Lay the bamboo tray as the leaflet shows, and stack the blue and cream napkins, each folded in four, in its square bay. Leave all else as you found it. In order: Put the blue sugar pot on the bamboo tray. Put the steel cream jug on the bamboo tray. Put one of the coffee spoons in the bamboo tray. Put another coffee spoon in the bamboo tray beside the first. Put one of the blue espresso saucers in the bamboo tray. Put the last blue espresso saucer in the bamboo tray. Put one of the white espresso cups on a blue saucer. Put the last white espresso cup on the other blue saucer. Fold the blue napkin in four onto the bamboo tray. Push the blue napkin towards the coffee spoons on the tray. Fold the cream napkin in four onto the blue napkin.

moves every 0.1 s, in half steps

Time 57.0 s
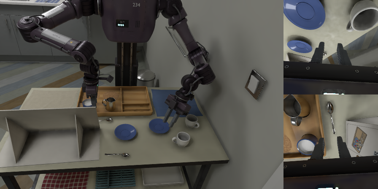C535 R452659448504600500512499401030e383577474 L541661423464589470560497420030e586614513

hold
hold
L499498498497502500500
L498498491493504495500
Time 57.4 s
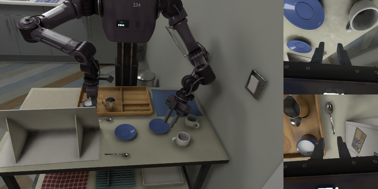C535 R452660448504600500512499401030e383577474 L541661423464588470560497420030e586614513

L499498483491506492500e491504492
L499498473486508489500e485510494
L501500466482508484500e483512495
L503498462479510481500e481512495
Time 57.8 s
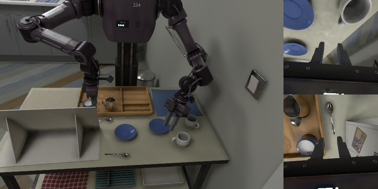C535 R452660448504600500512499401030e383577474 L541662418469588464555486418030e584616513

L506498459480512478500e478512495
L510498458480512472500e472514494
L511498460482512468500e471516495
L515498465485512466500e469516494
